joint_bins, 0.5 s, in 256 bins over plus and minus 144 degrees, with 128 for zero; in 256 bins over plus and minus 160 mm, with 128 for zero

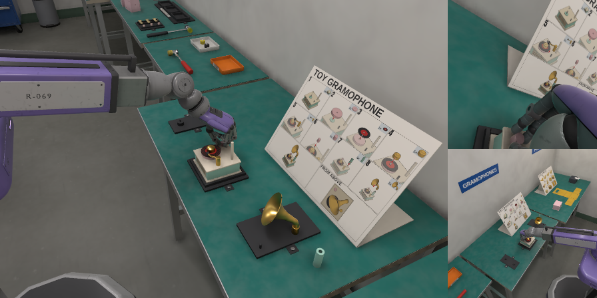R joints -7 75 55 -27 -45 47, 671 33 70, 2 1 -100, 90 -43 1, 7, tips 15 37 121, 24 61 122, 6 58 122, -8 29 68, -17 31 61. Torso joints 712. Base. Camera 334 -717 692, 33 71 -62, 91 -42 -1

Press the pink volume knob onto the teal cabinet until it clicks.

128 129 126 128 127 128 0 128 128 128 128 128 128 128 128 128 128 128 128 128 128 128 128 128 128 128
